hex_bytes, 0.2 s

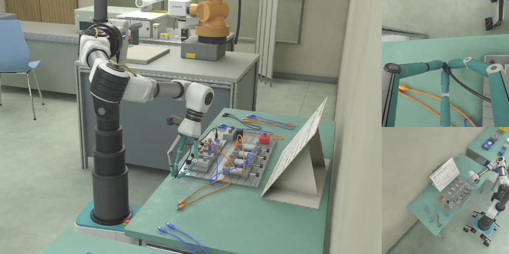R -33 745 1485, -27 94 -21, 74 34 58, 10, tips 0 -12 199, 11 6 199, -9 5 199. Base. Camera 787, 1 36 93, 100 -3 0

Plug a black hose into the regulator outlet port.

8127FE777800800800FFF8008008007EA7F77F680D7FD7F1800800800
